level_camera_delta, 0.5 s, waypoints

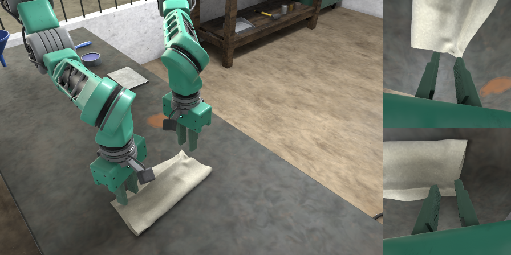R -143 558 442, 0 100 0, -48 0 -88, 26. L -16 552 595, 0 100 0, -76 0 65, 26. Camera 606, -1 64 77, 100 1 0

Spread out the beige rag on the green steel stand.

R502504496500524500500 L504500496500500500500
